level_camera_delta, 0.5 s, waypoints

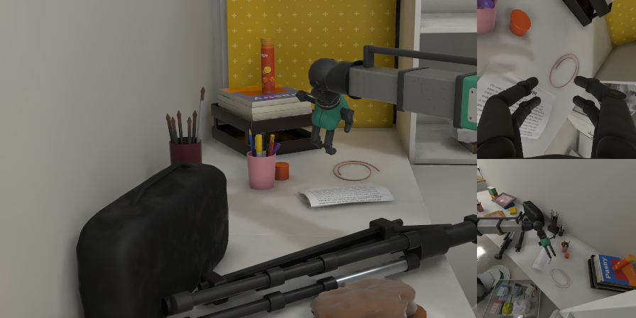R 227 455 1747, 17 75 64, 56 -61 57, 56, tips 19 -36 146, 18 36 147, -18 36 147, -18 -35 147. Camera 592, -1 28 96, 100 3 0

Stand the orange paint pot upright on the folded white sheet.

R469534569481556526501t500500500i500500500m500500500r500500500
